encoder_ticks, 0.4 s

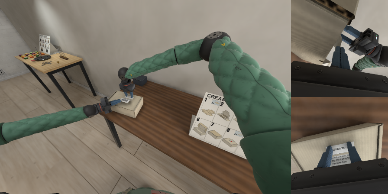R joints 102 10 -116 94 -84 67 -78, 753 139 96, 9 -3 -100, -35 -94 0, 40. L joints 48 70 -77 120 38 16 -52, 677 206 109, 51 -86 -2, 20 10 98, 0. Torso joints 657. Base. Head 0 41. Camera 146 6 624, 75 0 -67, 0 -100 0
3213,2160,729,3113,1088,2806,1155,40,2599,2839,1175,3412,2478,2225,1454,0,657,0,0,2048,2048,2518

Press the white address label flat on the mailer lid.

3212,2159,727,3114,1087,2806,1156,40,2597,2849,1177,3420,2479,2227,1456,15,657,0,0,2048,2048,2518
